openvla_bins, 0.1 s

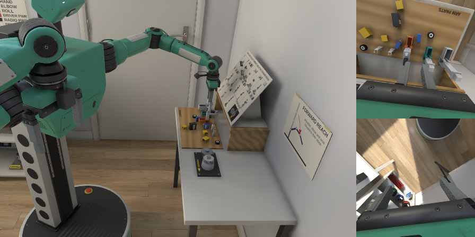R -265 32 630, -6 85 52, 39 -46 80, 110. L 180 -114 1594, -6 85 53, -5 -53 84, 26. Base. Camera 903, 6 -85 -53

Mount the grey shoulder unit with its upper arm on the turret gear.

128 128 128 128 128 128 255 130 115 145 128 127 129 61 128 128 128
